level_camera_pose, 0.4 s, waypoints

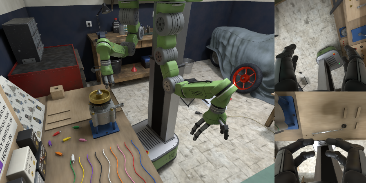R -190 499 884, 0 100 -1, -40 1 92, 27, tips 18 -22 130, 18 21 130, -18 21 130, -18 -22 130. L 340 575 536, 0 100 0, -100 0 -3, 126, tips 18 74 147, 18 -74 147, -18 -74 147, -18 74 147. Base. Camera 645, 0 52 85, 100 1 0
R453625471500600499460501592027t500500500i500500500m500500500r500500500 L585644384500600500400500497126t500500500i500500500m500500500r500500500 B500500500

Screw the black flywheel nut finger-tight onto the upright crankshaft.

R437653497500600500460500592027i500501500
